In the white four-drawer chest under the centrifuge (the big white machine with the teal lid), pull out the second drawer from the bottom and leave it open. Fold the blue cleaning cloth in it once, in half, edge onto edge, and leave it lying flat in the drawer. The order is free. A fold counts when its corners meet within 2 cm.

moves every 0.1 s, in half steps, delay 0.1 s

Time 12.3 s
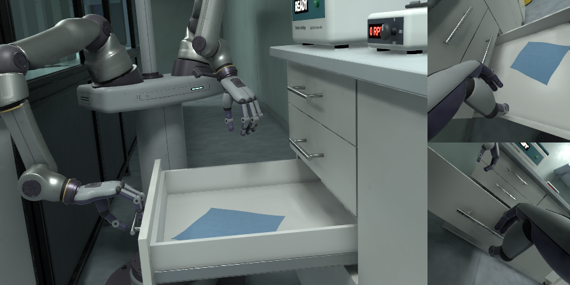C513 R441610529554584502584446508043t516522637i525581638m506581638r485582634 L512570588490599507435488575042t517478637i525419638m506419638r485418634

R500466500
R497446499
R499424498501502502500
R502410499502502504500
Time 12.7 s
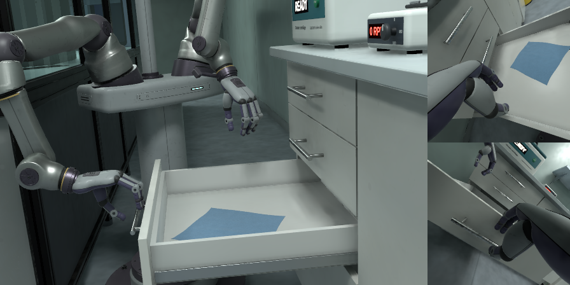C513 R441601529554584502584446507043t516522637i525581638m505581638r485582634 L512570588490599507435488575042t517478637i525419638m505419638r485418634

R511408500502504504500
R520416496500506506500
R542438487502508510500 L500506494500498500500
R567466474503510514500 L499514481500494500500
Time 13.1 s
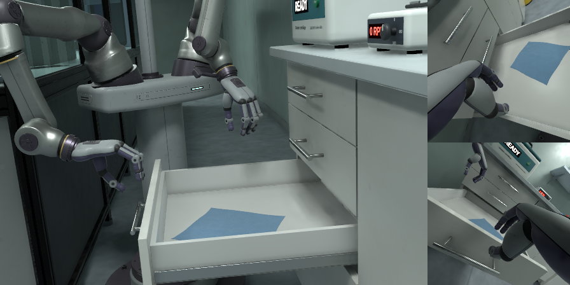C513 R444583528550587500587450504043t516522637i525581638m505581638r485582634 L512570588490599507435488575042t517478637i525419638m506419638r485418634

R588486468504514516500 L497526462499490498500
R600492463503516518500 L501540444497488497500
R597502462502516521500 L502550432497486497500
R595510458502516521500 L502552426497482497500
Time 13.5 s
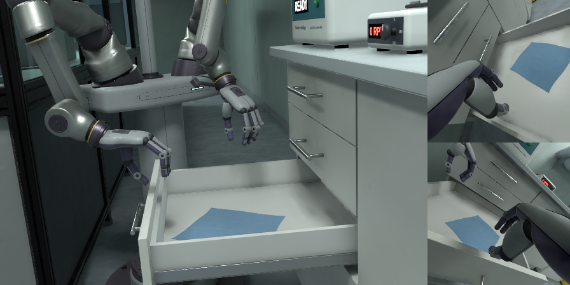C513 R464580519537593499593463492043t516522637i525581638m506581638r485582634 L512579577491600505428490569042t517478637i525419638m506419638r485418634

R586522458502518521500 L501552424497482497500
R576536458503520523500 L501552424497484497500
R569548457502520525500 L502554421497484497500
R568554455502520525500 L501554419495482498500
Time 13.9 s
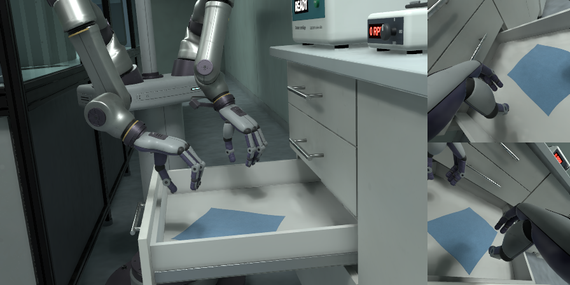C513 R480588510520598498595480478043t516522637i525581638m506581638r485582634 L513590560494600502419493559042t517478637i525419638m505419638r485418634

R561558460501520523500 L501556428495484498500
R552562468502518521500 L499556440497486497500
R540564481501516517500 L498560453497490497500
R524560495499512513500 L497558471496492500500
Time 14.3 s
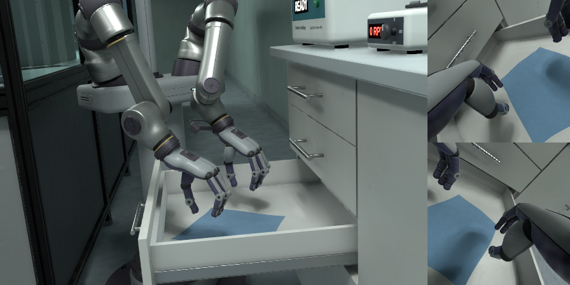C513 R489599504507600499594493466043t516522637i525581638m505581638r485582634 L513601548495600500414496550042t517478637i525419638m505419638r485418634

R512554504499508509500 L497552482
R505540502500504504500 L495536489497498499500
R503524501499502503500 L496520495
R500510500
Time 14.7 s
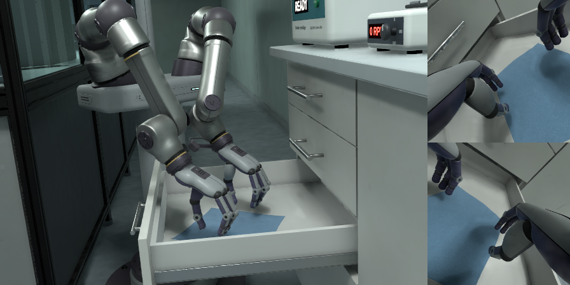C513 R491610504501600499592499461043t516522637i525581638m505581638r485582634 L512611544496600499412497548042t517478637i525419638m506419638r485418634

hold
R499500498
hold
R500504500 L498504501
R502510504 L496508502
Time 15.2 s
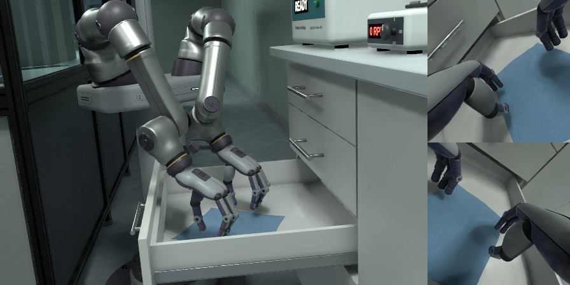C513 R491610504501600498592499461043t516522637i525581638m505581638r485582634 L512611544496600498412497548042t517478637i525419638m505419638r485418634

R500518506 L495514504
R501524508 L496520506
R500526506 L496524506
R500524504 L497522503
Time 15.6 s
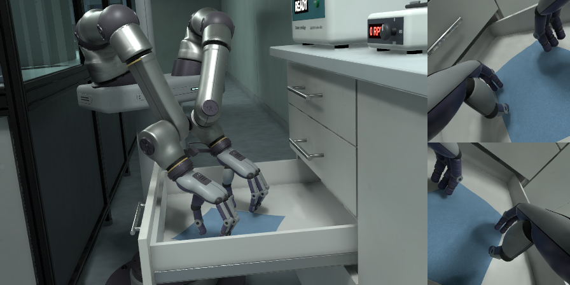C513 R491614506501600499592499461043t516522637i525581638m505581638r485582634 L511615545496600498412497548042t517478637i525419638m505419638r485418634

R500516500 L498516501
R500510500 L500510500
R500506500 L500504500
hold
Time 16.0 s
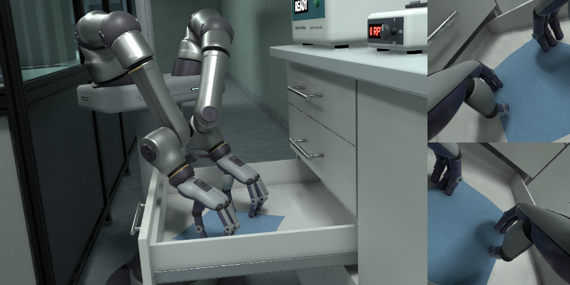C513 R491617506501600498592499461043t517521637i525581638m506581638r485582634 L511617545496600498412497548042t517478637i525419638m506419638r485418634

R499506503
Rm500501500 Lm500499500
Rr500499500 Li500502500m500501500r500501500
Rt500505500i500496500m500496500r500494500 Lt500495500i499506500m500505500r500505500
hold
Ri500496500r501494500 L501502502t500495500i499506500m500505500r500505500
Rt500505500i500496500m500496500r501494500 Lt500495500i499506500m500505500r500505500
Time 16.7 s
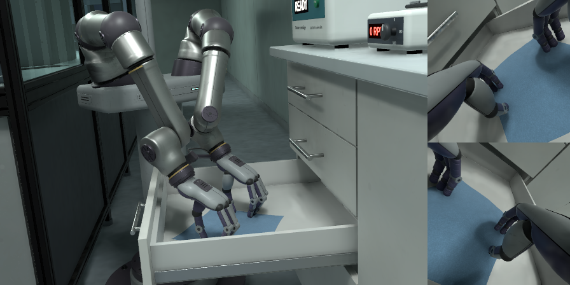C513 R491617506500600498592499461038t516523637i525578638m506577637r486577634 L511617545496600498412497548034t517475637i525424638m506424638r486422634

Ri500496500m500496500r501494500 Lt500496500i499506500m500505500r500505500
Rt500505500i500496500m500496500r501494500 L500502500t500495500i499506500m500505500r500505500
Rt500505500i500496500m500496500r501494500 Lt500495500i499507500m500505500r500505500
R498508501t500506500i500496500m500496500r501494500 Lt500495500i499507500m500505500r500505500
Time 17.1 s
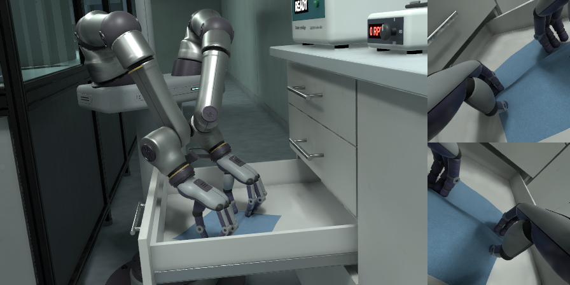C513 R491617506500600499592499461031t516525637i524573638m505573637r487570634 L511617545496600498412497548023t517470637i524431638m505429638r486428634

Ri500496500m500496500r501494500 Lt500495499i499507499m500505500r500505500
Rt500507499i500496500m500496500r501494500 Lt500495499i499507499m500505500r500505500
R501508502t500507499i500496500m500496500r501494500 Lt500495500i499506500m500505500r500505500
Rt500507499i500496500m500496500r501494500 Li500505500m500504500r500505500
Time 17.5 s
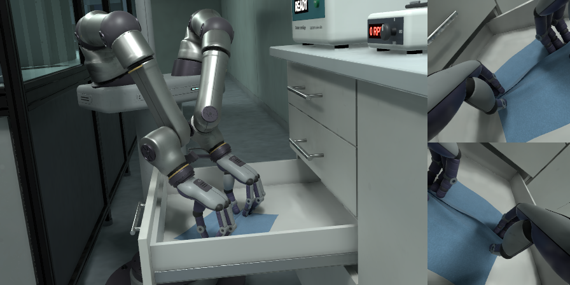C513 R491617506500600499592500461023t517529637i524568638m506568637r487562634 L511617545496600498412497548010t517465636i523440638m506436637r487434634

Rt500506500i500496500m500496500r501494500 Lt500497501i500505500m500504501r500505500
Rt500505500i500496500m500496500r501494500 Lt500495500i500506499m500504500r500505500
Rt500505500i500496500m500496500r500495500 Lt500494500m500505500r500505500
Rt500507500i500496500m500496501 Lt500493500m500505500r500506500
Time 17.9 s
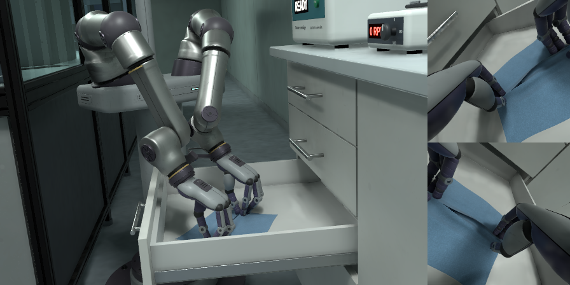C513 R491617506500600499592499461014t516533637i524564638m505563637r488555634 L511617545496600498412497548001t517461637i523446638m505441638r487440634

Ri500496500m500496500 Lt500493499m500505500r500506500
Rt500508499i500496500m500496500 L501502502t500496499i500501500m500503500
Rt500509499i500496500m500495500 Lt501483494i499509496m500503498
Ri500495500m500496500 L500502500t503472489i499516493m500506496
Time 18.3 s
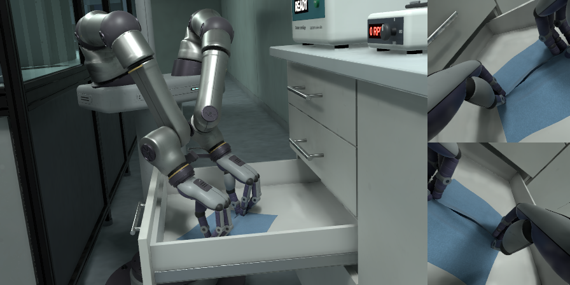C513 R491617506500600499592499461006t516536638i523559638m505559637r488553634 L511617545496600498412497548000t516460638i523445638m506446638r488446634

Rt500507500i500495500m500496501 Lt504465484i498521490m500508495
R499508503t500507499i500495499m500496500
R499506503t500508499 L500500500
R496506502t501511496i500494498m500497498 L500498500
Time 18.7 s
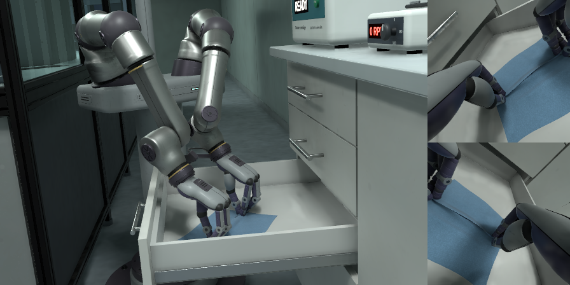C513 R491617506500600498592499461000t516541638i523555638m506554638r488553634 L511617545496600498412497548000t516458637i523445638m506446637r488447634

R498502501t502523491i499488495m500494496 L502494499
R499496503t504533485i498481491m500490494 L502492499
R501484502t504535484i498480491 L500482500
R502470499 L500472500
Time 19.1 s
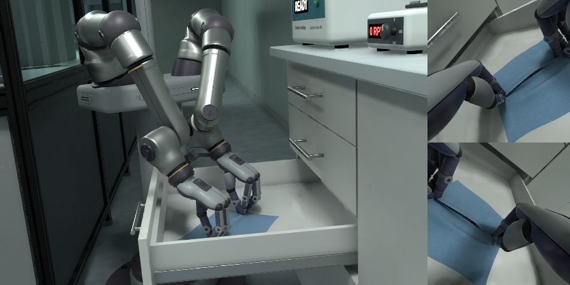C513 R491616506501600499592499461000t517542637i523555638m506553638r488553634 L511616545496600498412497548000t516458637i523445638m505446637r488447634

R502468499 L500468500
R502470499 L500472500502500499500
R500482500 L500482500
hold
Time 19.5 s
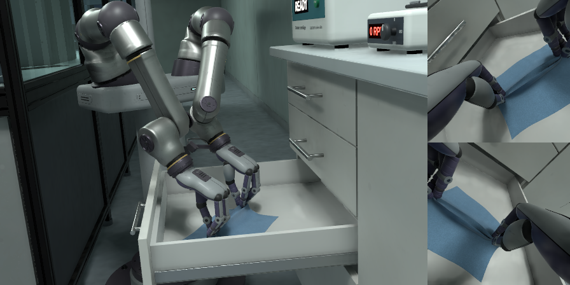C513 R491610506501600498592499461000t517543637i523556638m506553637r488553634 L511609545496600499412497548000t516457637i523445638m505446637r488447634

hold
hold
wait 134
L500508500t504469486i498519491m500507496r500499500
L498516501t502486494i500505497m500495499r499491501
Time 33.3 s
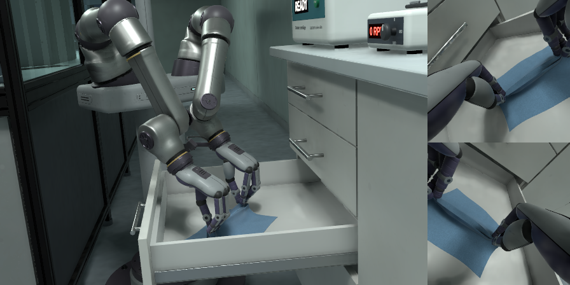C513 R491609506501600498592499461000t517543637i523556638m505553637r488553634 L511609545496600499412497548000t516457637i523445638m505446637r488447634

L498522501t501510499i502481502m500481501r498474501
L500522500t501523501i503471500m500468502r497472500
L500524500t500531501i503471499m500474500r498479500
L498524501t499521500i502483498m500484499r499491499
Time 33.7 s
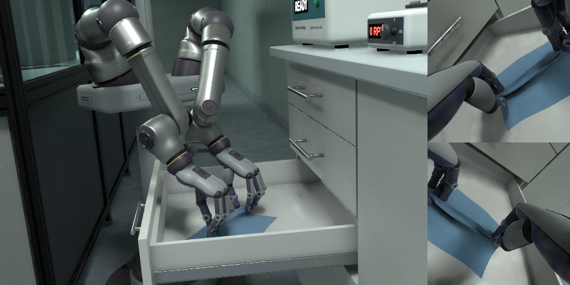C513 R491609506501600498592499461000t517543637i523556638m505553637r488553634 L511614545496600499412497548040t517475638i525419639m505418639r486419635

L498518501i501494499m500495499r499494499
L500514500t500502500i500499500
L500508500
hold
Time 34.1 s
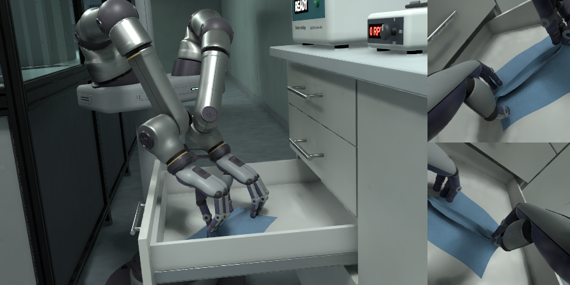C513 R491609506501600498592499461000t517543637i523556638m505553637r488553634 L511617545496600499412497548054t516484637i526413638m505414638r485413634

hold
Lt500502500i500498500m500497500r500497500
Lt501509500i501492500m500490500r499491500
Lt501517499i501487500m500482500r499486500
Lt501524498i502484500m500476499r499484500
Lt501527497i502483500m500473498r499486500
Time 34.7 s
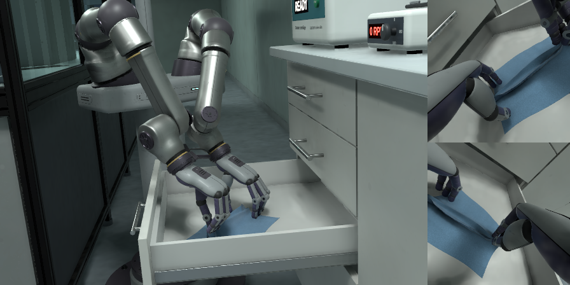C513 R491609506501600498592499461000t517543637i523556638m506553637r488553634 L511617545496600499412497548076t517495637i527403638m506401637r484402634

Lt500517498i501485499m500473497r499488500
Lt500505500i501489499m500487499r499492500
Li501493498m500502501r499493500
Lm500509502r500495500
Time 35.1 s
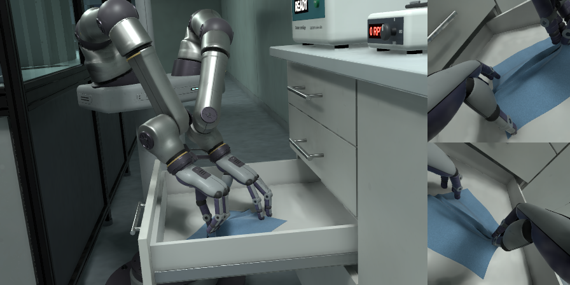C513 R491609506501600498592499461000t517543637i523556638m506553637r488553634 L510618545496600499412497548105t517515635i528385637m506374635r483388634

Li500499500m500508502
Lt499499500i500501500m500504501
Li500502501m500503501
hold
hold
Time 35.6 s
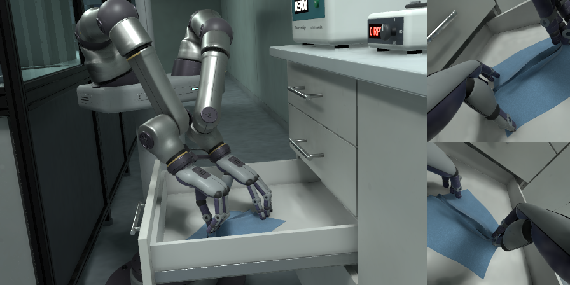C513 R491609506501600498592499461000t517543637i523556638m506553637r488553634 L511617545496600499412497548105t517512636i528384637m506383638r482384634

hold
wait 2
L502500499m500502500
hold
L500498500
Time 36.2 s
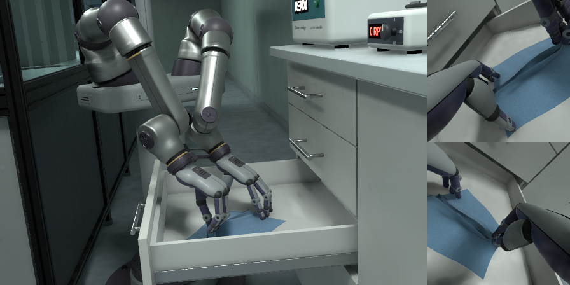C513 R491609506501600498592499461000t517543637i523556638m506553637r488553634 L511617545496600499412497548105t516512635i528385637m505385638r482384634

L500496500
L499488498m500499500
L499482498
L500482500
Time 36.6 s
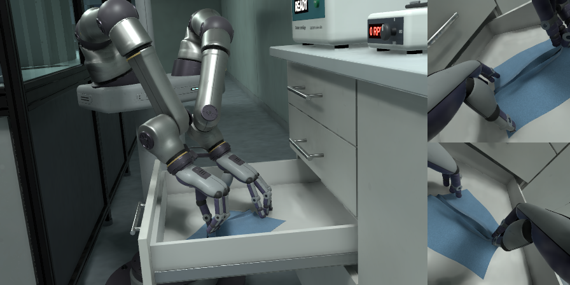C513 R491609506501600498592499461000t517543637i523556638m505553637r488553634 L511615545496600499412497548105t516512635i528385637m505385638r482384634

L500486500
hold
hold
L500500500
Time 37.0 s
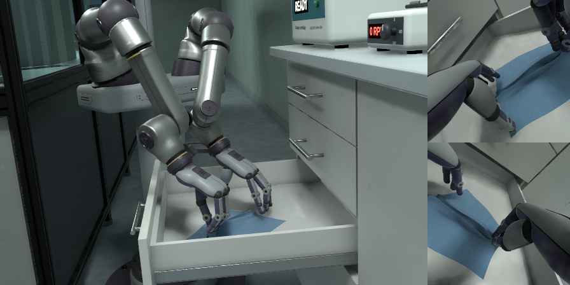C513 R491609506501600498592499461000t517543637i523556638m506553637r488553634 L511613545496600499412497548105t516512635i528385637m505385638r482384634

hold
Lt500492501i500503501m500503500r500503500
L502500499t500487501i499508501m500509500r501508500
L504500498500502500500t500484501i499511501m500512500r501512500
L507498495500506500500t500486500i499511500m500512500r501511500
L510498494500508500500t500487500i499510499m500512500r501511500
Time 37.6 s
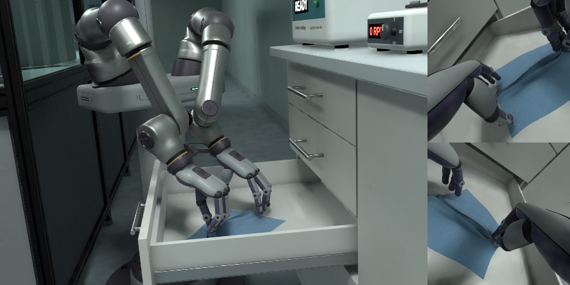C513 R491609506501600498592499461000t517543637i523556638m506553637r488553634 L511613544496600499413497549083t517496637i527396639m505396638r483395634

L510500494498508501500t500486500i499510499m500512500r501511500
L508500492498506501500t500485500i499511500m500512500r501511500
L510498492500506500500t500487500i499513500m500512500r501511500
L510500492500506500500t500490500i499513500m500512500r501512500
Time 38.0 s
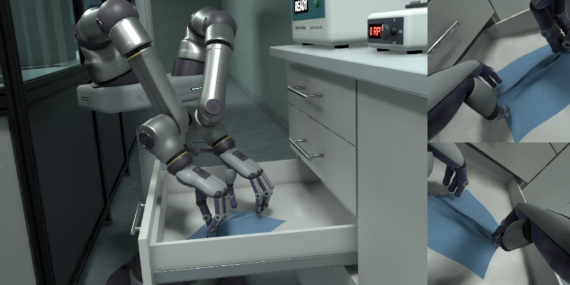C513 R491609506501600498592499461000t517543637i523556638m505553637r488553634 L513613543496600499416497553056t516481637i526407638m506409638r484407634

L507508495500506500500i499512500m500512500r501512500
L503514497t500499500i499510500m500505500r501511500
L502518499t500499500i500505500m500505500r501506500
L502520499i500501500m500501500r500503500
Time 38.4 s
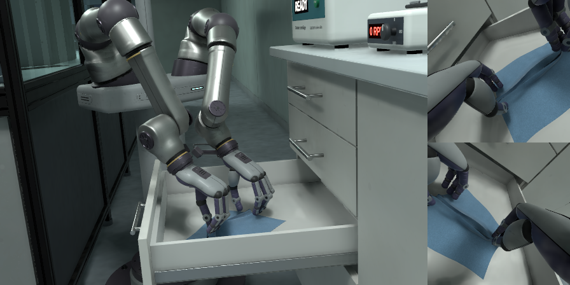C513 R491609506501600498592499461000t517543637i523556638m505553637r488553634 L514615542496600499417497556036t517474637i525422638m505421638r486421634

L500516500t501492498i500503499m500504499
L500512500t500501500i500501500m500501500
Lt500496499i500504499m500502499r501506500
Lt500494499i500505499m500502500
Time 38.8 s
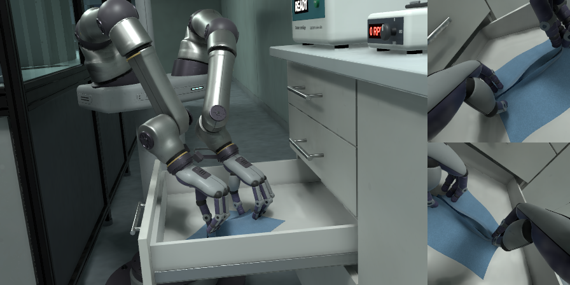C513 R491609506501600498592499461000t517543637i523556638m505553637r488553634 L514617542496600499417497556030t517471636i525425638m506424637r486424634

hold
hold
Lt500499500i500501500r500502500
Lt500502501i500500501
Lt500498500i500502500m500502500
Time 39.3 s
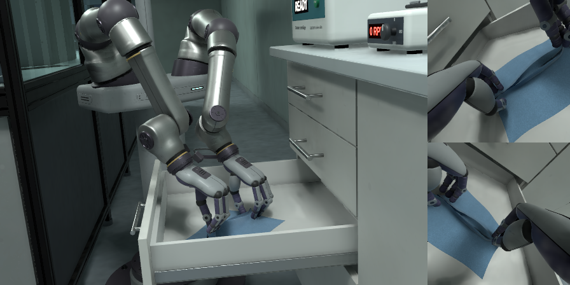C513 R491609506501600498592499461000t517543637i523556638m506553637r488553634 L514617542496600499417498556021t517465635i524429637m505426637r487430634

Lt501488496i499508498m500505499r500501500
Lt502477492i499514496m500509498r500502500
Lt502478492i499514496m500508498
L498502501m500506499r500503500
Lt502488495i499510496m500504499r500503500
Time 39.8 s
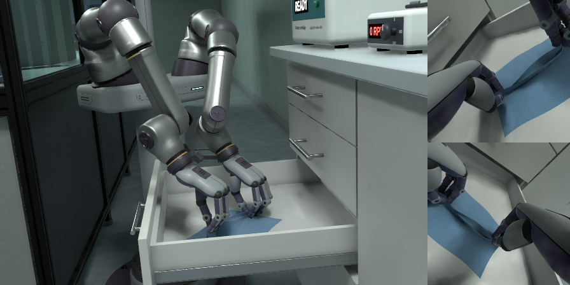C513 R491609506501600498592499461000t517543637i523556638m505553637r488553634 L514618542496600499417497556000t518451631i524437635m505435635r487432634

Lt502487495i499511497m500504500r500504500
Lt502486495i499512496m500504500r500504500
Lt502486494i499513495
Lt502484494i499515495m500505499r500503500
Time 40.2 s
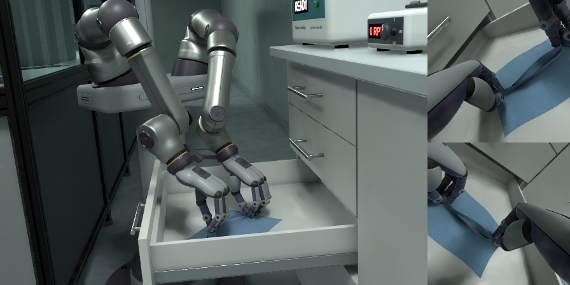C513 R491609506501600498592499461000t517543637i523556638m505553637r488553634 L514618542496600499417497556000t518451632i524436636m506438635r487436634

Lt502484493r500503500
Lm500505498
Lt502482492i499517494m500506498r500503500
hold
Lm500506498
Lt502481491i499517493m500507497r500501500
Li499518493
Lr500501500
hold
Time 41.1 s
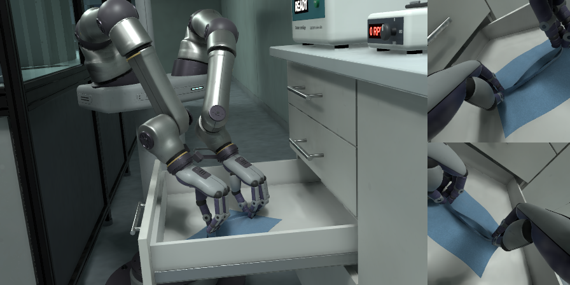C513 R491609506501600498592499461000t517543637i523556638m506553637r488553634 L514617542496600498417497556000t518451633i523437638m506440637r488442634

Lt502480491m500507497
L499504503
L499502503r500501500
L499498503t502479491
R500500500500502500500 L501494502i498519492
R500500500500506500500 L500486500t502479490m500508496
R500500500500510500500 L501474502i498520492r500501500
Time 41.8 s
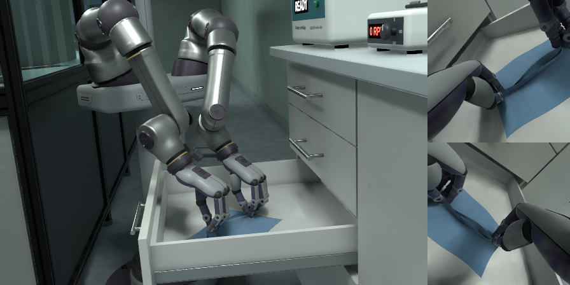C513 R491609506501600498591499459000t517543637i523556638m505553637r488553634 L514616542496600499417497556000t518450634i524436638m505439637r488443634

R500500500500512500500 L503466503
R500498500500512500500 L503468503
R498498501500508500500 L502476504
Lm500509496
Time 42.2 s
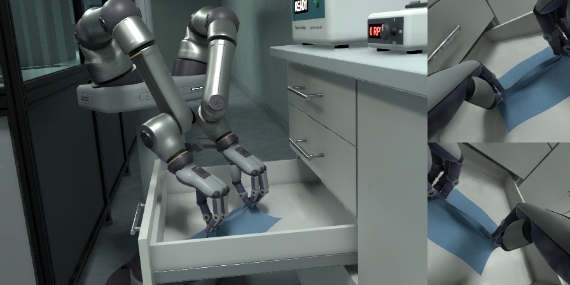C513 R491609506501600498588499453000t517543637i523556638m505553637r488553634 L515610543496600499417497556000t518450634i523437638m505439637r488444634

hold
hold
Lt502478490i498521492
L501502497t502480490i498519492m500507496
L502508495499500498500t501495497i499507496m500498499r499491501
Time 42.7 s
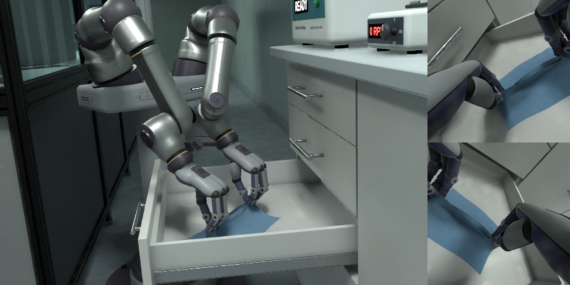C513 R491609506501600498588499452000t517543637i523556638m506553637r488553634 L515609543496600499417497556000t518451634i523437639m506440637r488444634

L502516495497500497500t499518502i501488500m500488500r498476501
L501524497t499532503i502480500m500475501r497472501
L500526500t499534503i502481500m500477501r498482499
L500524500t499520501i501486499r499491498
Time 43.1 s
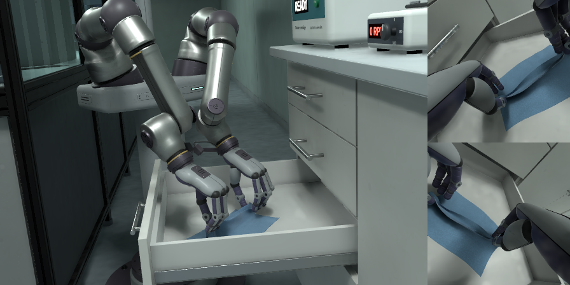C513 R491609506501600498588499452000t517543637i523556638m506553637r488553634 L515614542497600498417499556041t517477637i525420638m506418638r485417635

L498522501t500506500m500496500r500496499
L499518498i500497500
L499512498r500499500
L500506500
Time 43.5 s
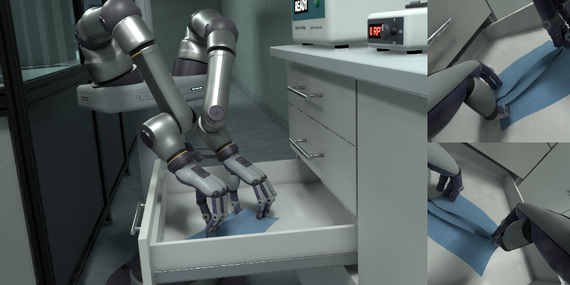C513 R491609506501600498588499452000t517543637i523556638m505553637r488553634 L515617542497600498417499556052t516483637i526414638m506414638r485414634

hold
hold
Lt501503500i500496500m500496500r500496500
L500506500t501510500i501491500m500490500r499490500
L499506498t501518500i501486500m500485500r499485500
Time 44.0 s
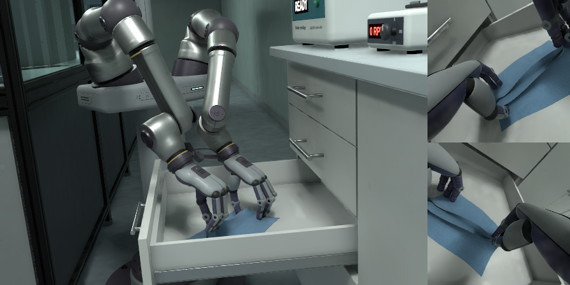C513 R491609506501600498588499452000t517543637i523556638m505553637r488553634 L515617541497600498417499556057t516485637i526411638m506411638r485410634

L497506499t502525499i502484500m500483500r498483500
L496506500t502528497i501485501m500482500r499486500
L497506499t502526493i501488500m500484499r499489500
Lm500488499r499492500
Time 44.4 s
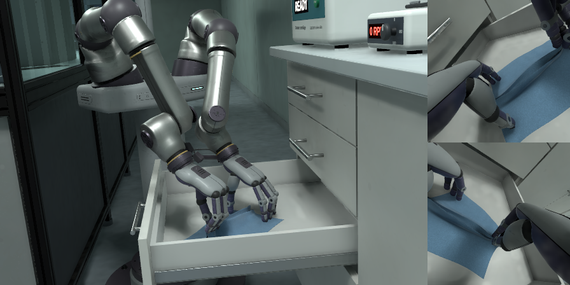C513 R491609506501600498588499452000t517543637i523556638m505553637r488553634 L514617541497600498417499556103t518512635i528393639m505392638r483393634

L498504501t500501499i501493498m500491499r499492500
L498504501t499492504i501494498m500496500
L500502500t499491504i501494498m500500501
L500498500t499493503m500502501
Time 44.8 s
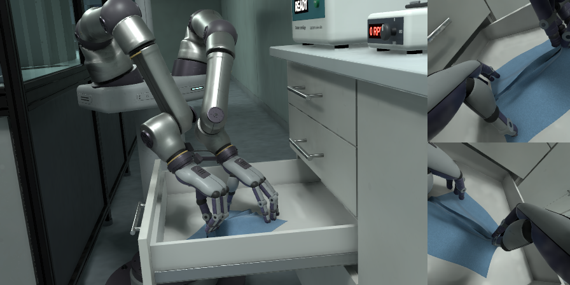C513 R491609506501600498588499452000t517543637i523556638m505553637r488553634 L514618541497600497417499556105t517517634i529384636m506382637r482384634

L500496500t499494502i500500501m500503501
L500488500i500502501
L499482498t499497501m500501500
L499480498t500499500
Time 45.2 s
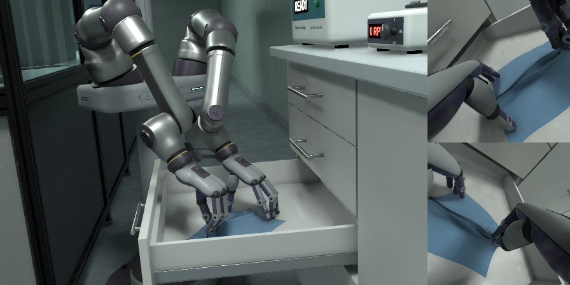C513 R491609506501600498588499452000t517543637i523556638m506553637r488553634 L514616541497600497417499556105t517512636i529384637m505384638r482384634

L500486500t500501500
L500492500
hold
hold
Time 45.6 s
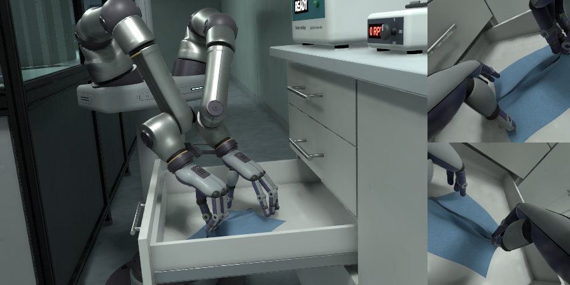C513 R491609506501600498588499452000t517543637i523556638m506553637r488553634 L514614541497600497417499556105t517513636i528385637m505384638r482384634

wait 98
Lt500490501i499509501m500506500r501506500
Lt500485501i499514501m500511500r501512500
L502498499t500485501i499514501m500511500
Lt500488500i499511500m500511500r501511500
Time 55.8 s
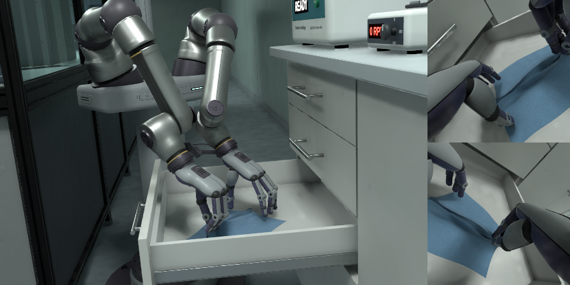C513 R491609506501600498588499452000t517543637i523556638m506553637r488553634 L514613541497600497417499556087t517499637i527397638m506394638r483394634

L503498501503502501500t500488500i499511500m500511500r501511500
L503498501t500487500i499511500m500511500r501511500
Lt500487500i499511500m500512500r501511500
L503500501t500490500i499511500m500512500r501511500
